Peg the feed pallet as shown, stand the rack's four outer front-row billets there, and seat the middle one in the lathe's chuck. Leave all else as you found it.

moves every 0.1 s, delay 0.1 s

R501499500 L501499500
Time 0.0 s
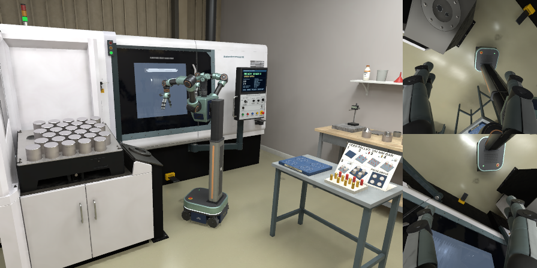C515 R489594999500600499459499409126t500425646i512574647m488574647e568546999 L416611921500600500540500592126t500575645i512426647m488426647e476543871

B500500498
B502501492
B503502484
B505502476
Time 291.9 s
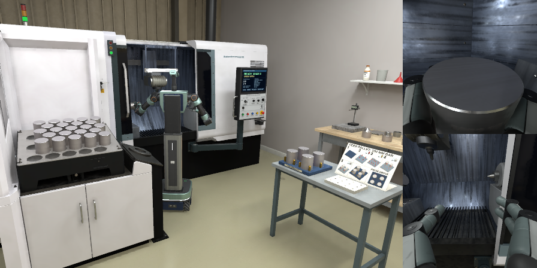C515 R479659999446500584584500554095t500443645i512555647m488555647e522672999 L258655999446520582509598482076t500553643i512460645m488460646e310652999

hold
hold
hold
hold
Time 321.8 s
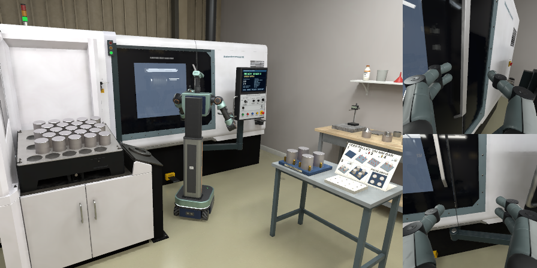C515 R572659999464499593593500536095t500443645i512555647m488555647e587673988 L474591999531487594595495468066t500542646i512459647m488459647e450664999

L486538474502519504500
L486539476499519505500
L488540476497519505500
L488540475496518505500
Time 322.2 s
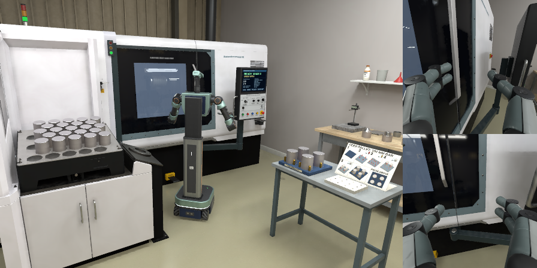C515 R572659999464499593593500536095t500443645i512555647m488555647e587673989 L469607999556488582583501444066t500542646i512459647m488459647e413671999

L489534475494515504500
L491530475494513504500
L494520479495509502500
L496514485496506501500
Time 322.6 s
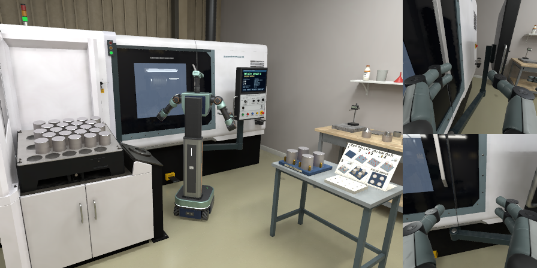C515 R572659999464499593593500536095t500443645i512555647m488555647e587673989 L466621999571498570570500429066t500542646i512459647m488459647e382659999

L498506492
hold
hold
hold
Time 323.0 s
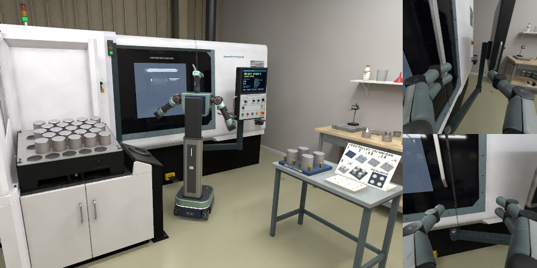C515 R572659999464500593593500536095t500443645i512555647m488555647e587673989 L465624999574500568568499426066t500542646i512459647m488459647e375652999

hold
hold
hold
L499499499
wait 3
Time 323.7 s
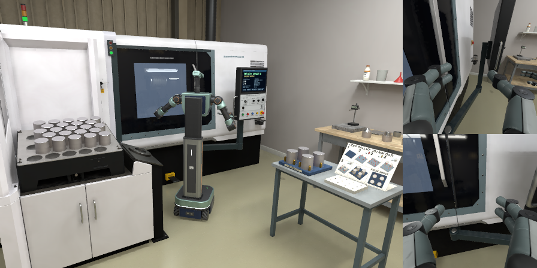C515 R572659999464499593593500536095t500443645i512555647m488555647e587673989 L465624999574500568568499426066t500542646i512459647m488459647e374652999

hold
hold
hold
hold
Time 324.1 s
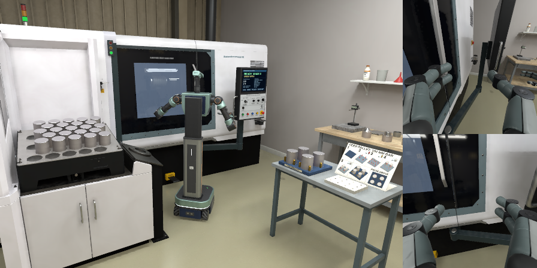C515 R572659999464499593593500536095t500443645i512555647m488555647e587673989 L465624999574500568568499426066t500542646i512459647m488459647e374652999

hold
hold
